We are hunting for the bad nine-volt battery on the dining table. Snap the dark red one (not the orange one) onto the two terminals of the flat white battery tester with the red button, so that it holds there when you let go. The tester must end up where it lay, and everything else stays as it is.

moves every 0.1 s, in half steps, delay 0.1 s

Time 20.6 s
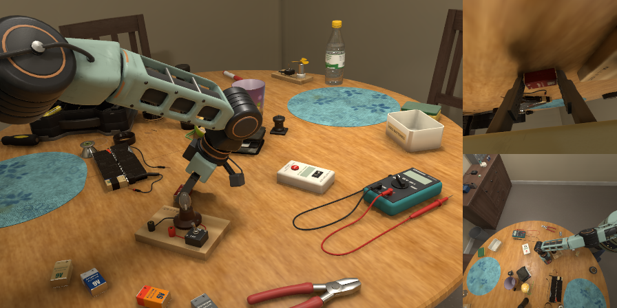C527 R467623446446583515473499404047e433533384

R509480499498498484500
R514474500496496471500
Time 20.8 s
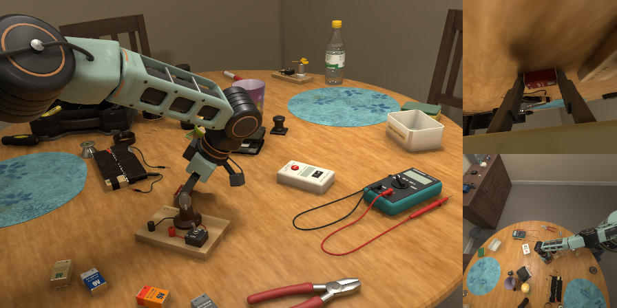C527 R467623446447584515473500404047e433533384

R520478498495494462500
R528482497493494456500
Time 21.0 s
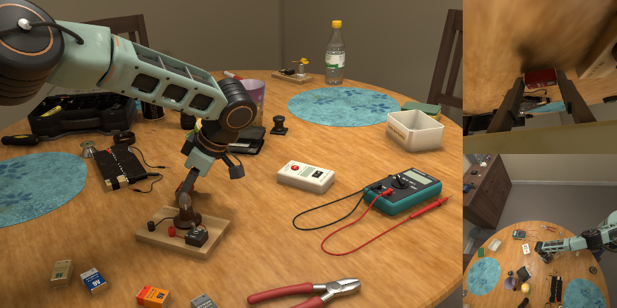C527 R468621446454588513474501403047e430528387

R533484498492494451500
R536484499492494451500
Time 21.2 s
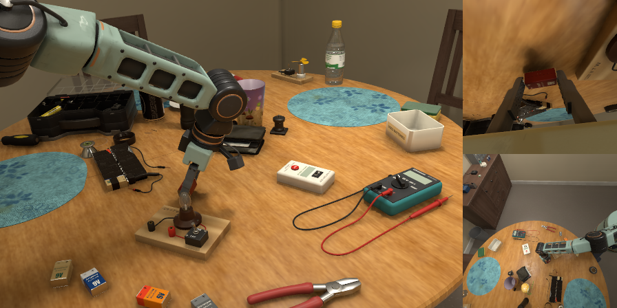C527 R471620446465593511476502403047e424522390

R539486499494494450500
R542488500494494450500
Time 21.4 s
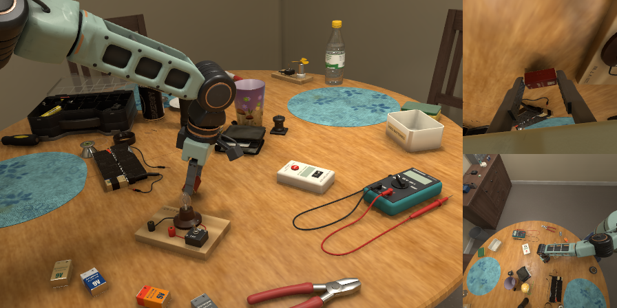C527 R474618446478597508478503402047e419518393

R544490500494494450500
R546490502492494451500
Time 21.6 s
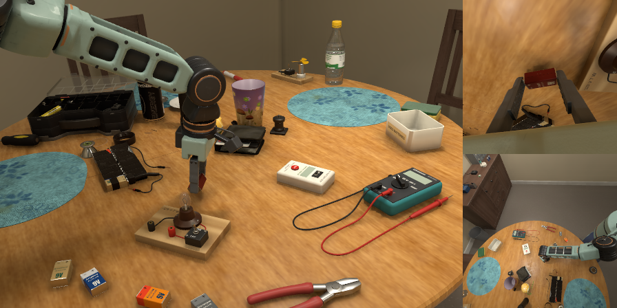C527 R476618446488599507480504402047e413516396

R546490502492494451500
R547494501492494451500
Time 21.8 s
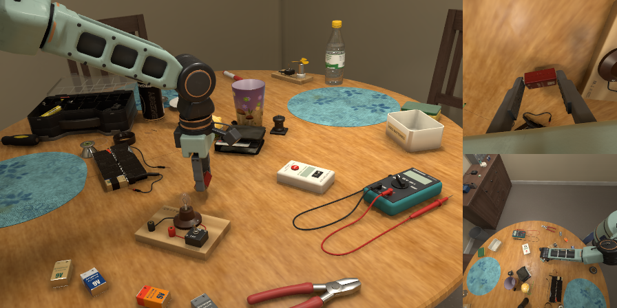C527 R481617446504600504483505402047e408515398

R546494502494492450500
R547496504494492450500
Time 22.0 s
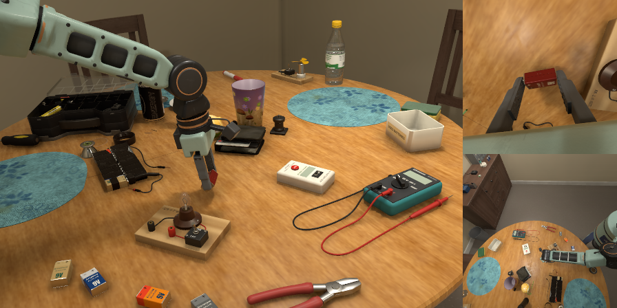C527 R484617446514599503484505401047e403516399

R546498502494494450500
R546500502494494450500
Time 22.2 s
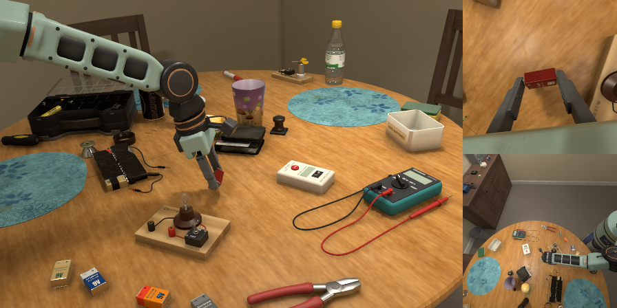C527 R489616446531595501488505401047e398518401

R543504501494494450500
R541504503491494450500
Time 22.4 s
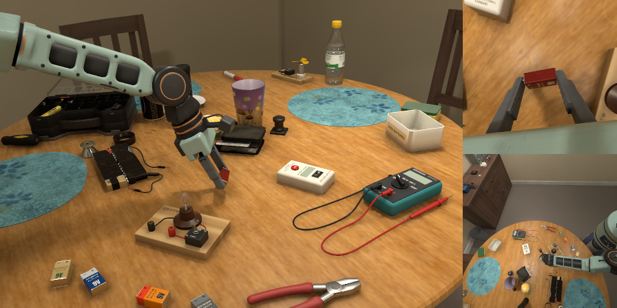C527 R492616446544590500490505401047e393522402

R538506502492494451500
R536506502494494450500
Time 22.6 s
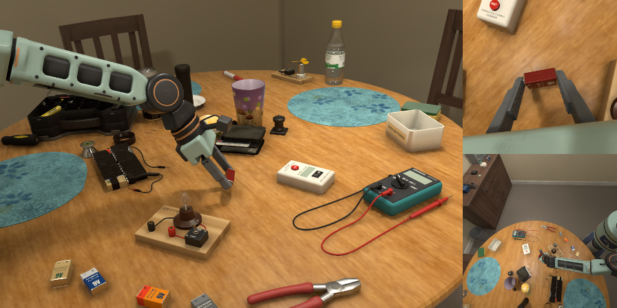C527 R495616447553585499492504400047e388528402

R533508501494494450500
R528512502495494452500
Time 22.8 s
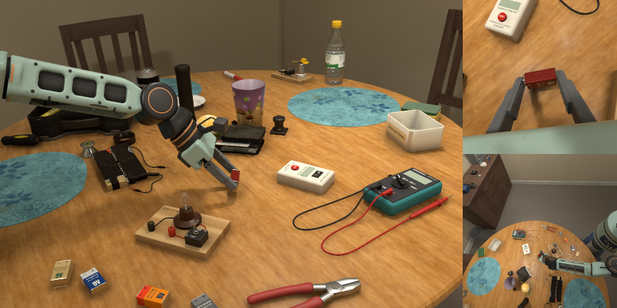C527 R499617447566575498495503400047e384535402

R522516504493494456500
R517520503497494468500
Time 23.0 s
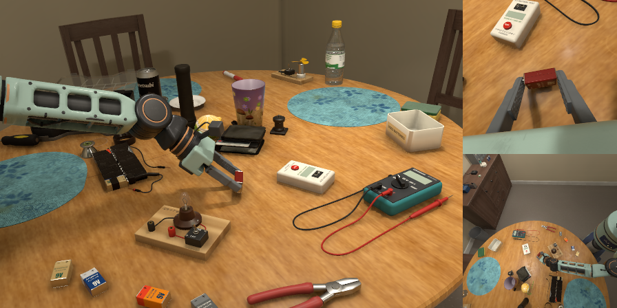C527 R501618447576565498496501400047e381544401

R508522501
R503516500
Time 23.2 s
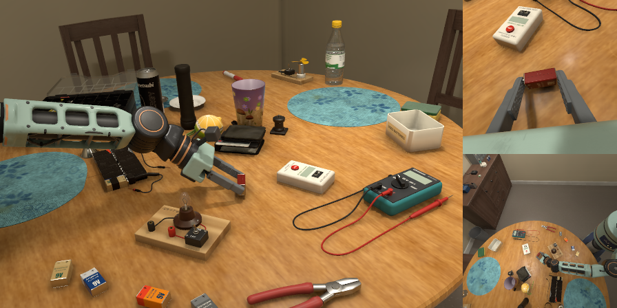C527 R502620447582558499498500400047e379553399

hold
hold
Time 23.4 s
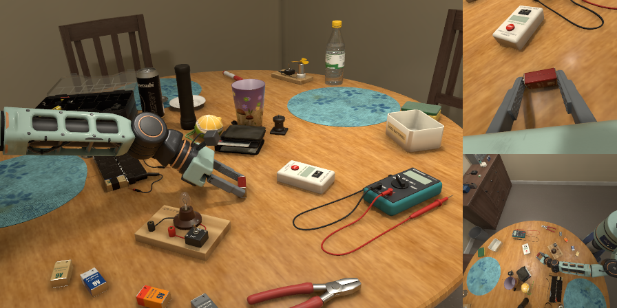C527 R502621447583556499499500400047e379556398

hold
R502502499498502501514
R502502499498502501508
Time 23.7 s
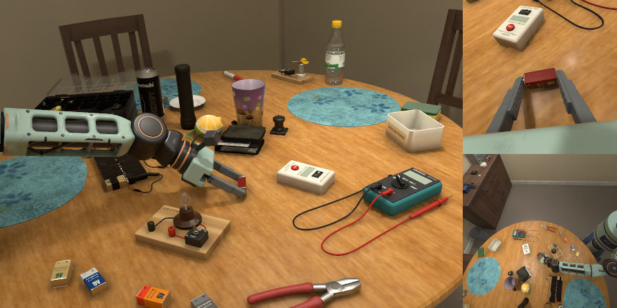C527 R503621447583556499499500400047e379557397

hold
R500502500501500502500
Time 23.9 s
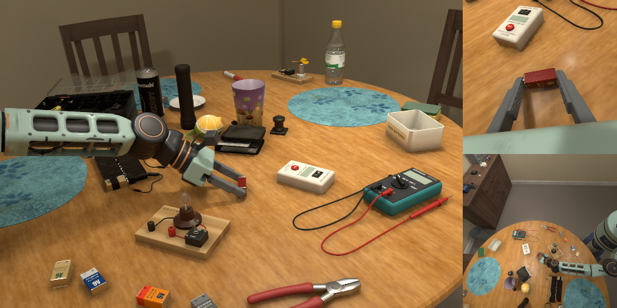C527 R503621447583556498498500400047e379557397

hold
hold
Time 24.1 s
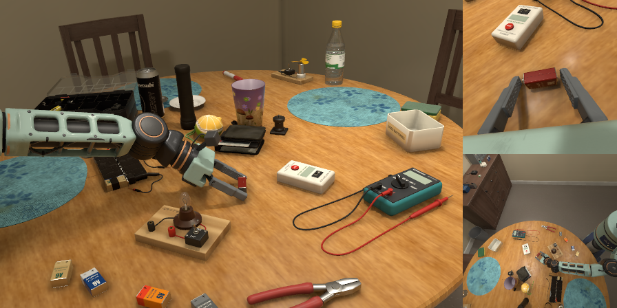C527 R503622447582557498498500400059e379557397

R499498498
hold
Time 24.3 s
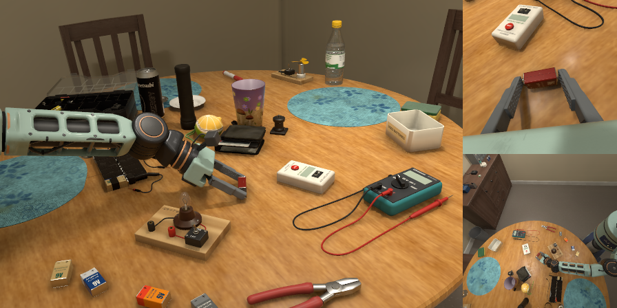C527 R503621447582557499498500400055e379557397

R497486500
R492462499e485468513
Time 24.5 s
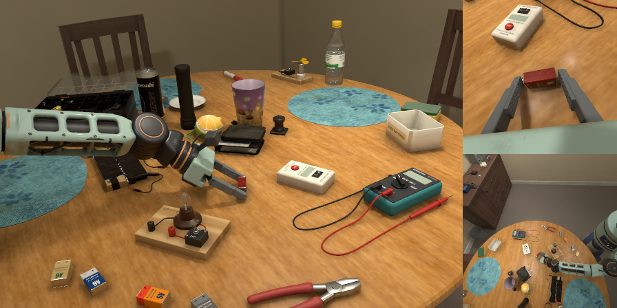C527 R503621447582557499498500400055e379557397

R490446497506508505500
R489446495514518512500
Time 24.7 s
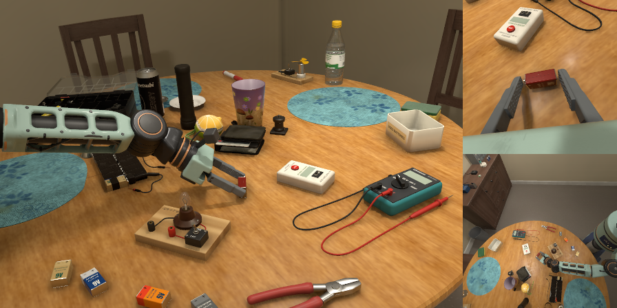C527 R502619447582557499498500400055e378555398

R490458493520528520503
R493470493523532523500
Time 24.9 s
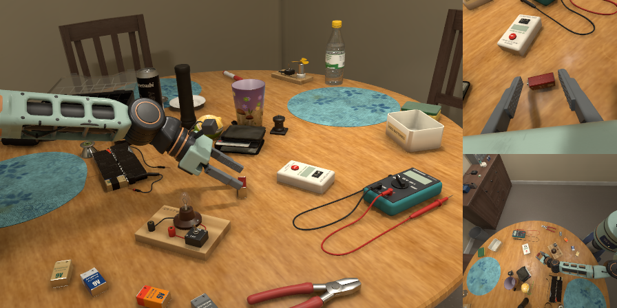C527 R501614447580560497493504400055e377550400

R494474492525534524496
R497480492525536524500
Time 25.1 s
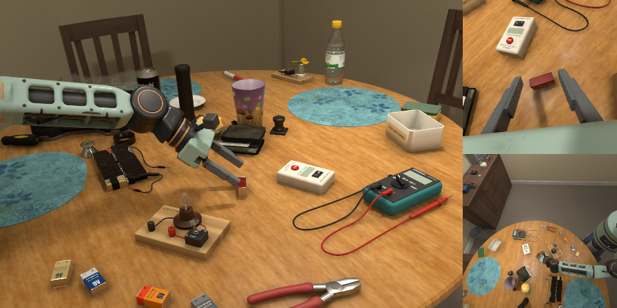C527 R500612446576565494483510402055e378545401

R497482492523536525494
R497486492523536525504
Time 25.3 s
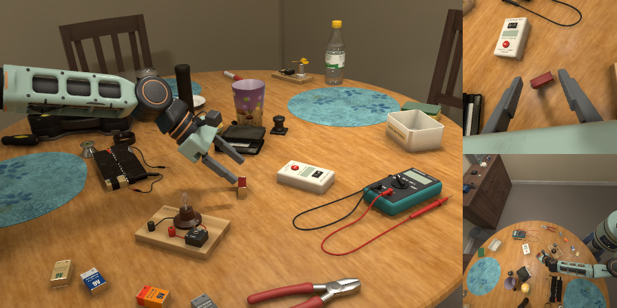C527 R500611446572569492476514404055e381541402

R498488494526534526490
R498492494526534526500
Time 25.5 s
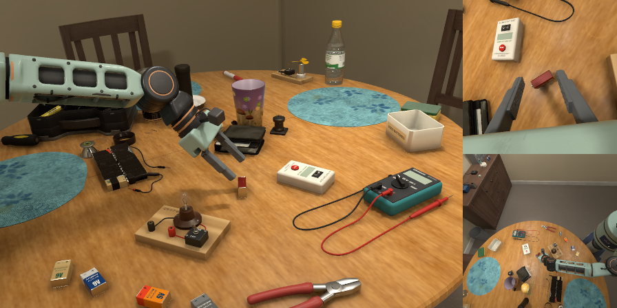C527 R500609445566575490465518408049e384538402

R499492496526534526500
R498496494525536524500
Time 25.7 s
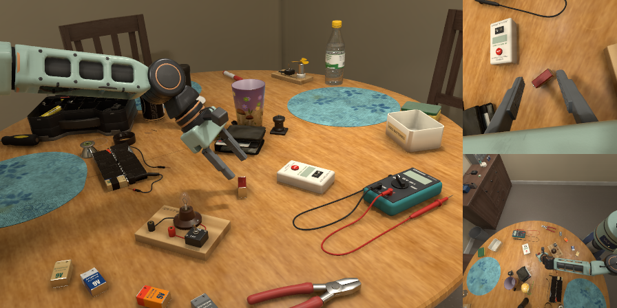C527 R500609445558581490452523415048e388534402

R501496494525536524500
R501500494525536524500
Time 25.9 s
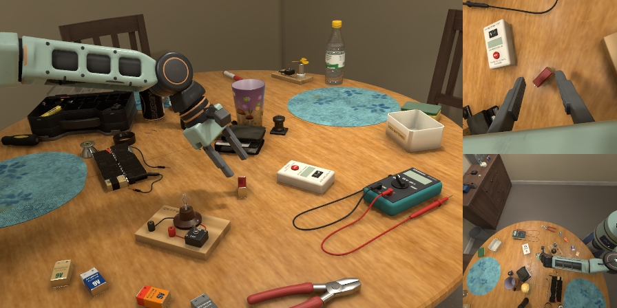C527 R500608444551585490442525422045e392531402

R502500496526534526495
R502504496526534526500
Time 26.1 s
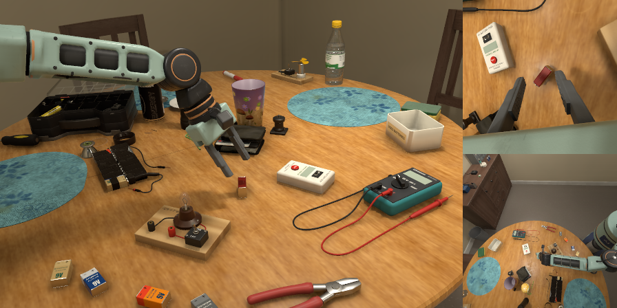C527 R500608444544589491433526431042e395529401

R500504497526534526500
R502506499525534524500
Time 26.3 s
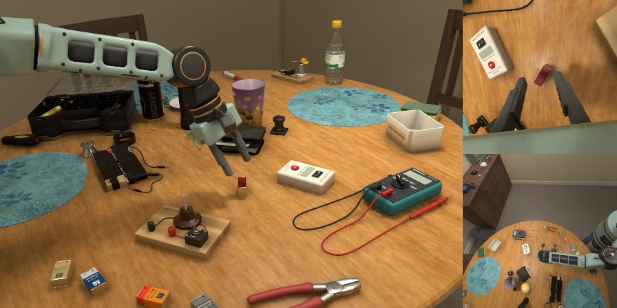C527 R500609444537593494425526439040e399527400

R502508499525536524496
R502508499526536526500
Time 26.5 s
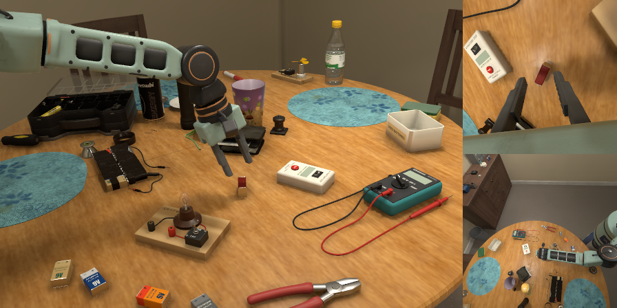C527 R500609443530595497418525449037e403525399

R500508500526534526500
R501508502526534526500
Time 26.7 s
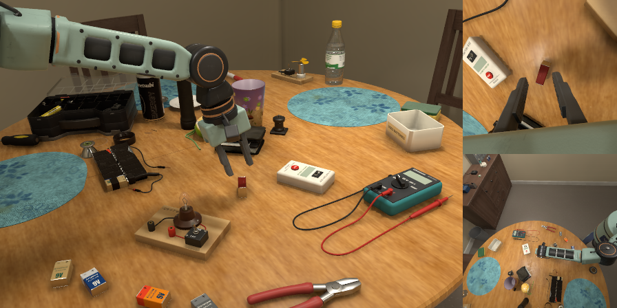C527 R500610443523597502411522459036e407524398

R500510503525534524500
R500510503525534524500
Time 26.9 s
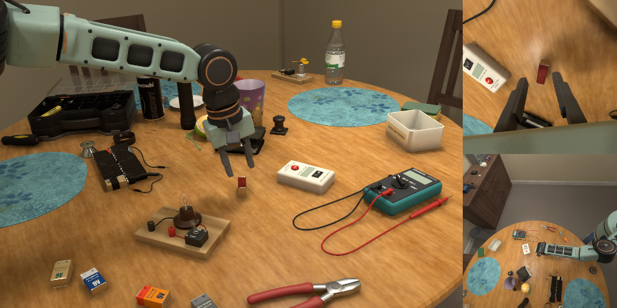C527 R500611443518598506408519467036e411523397

R500512503525534524503
R498512504526534526503
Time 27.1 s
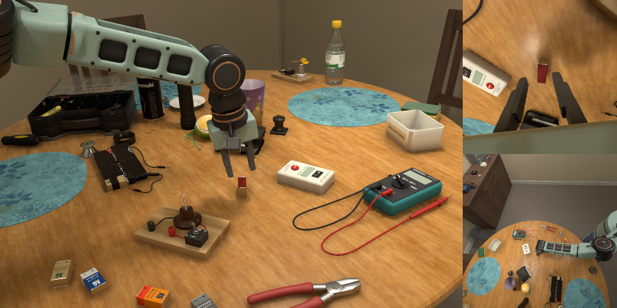C527 R500612444511599512403513480036e414522395

R498510504523532523503
R496508505520528520503
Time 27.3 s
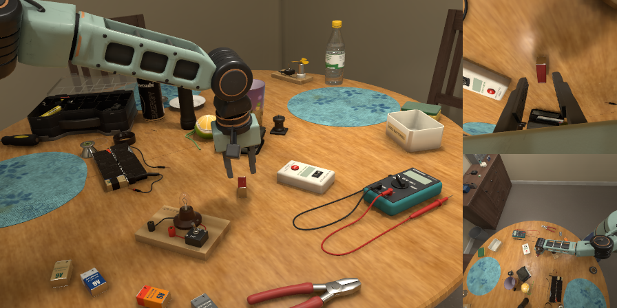C527 R500613444506598519401507490037e417521394

R498504504515520514496
hold
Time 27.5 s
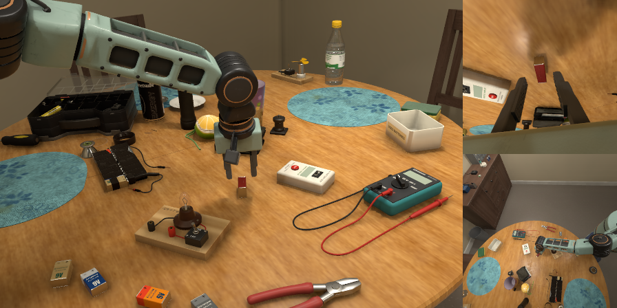C527 R500614444503597523400504497039e419521393

hold
hold
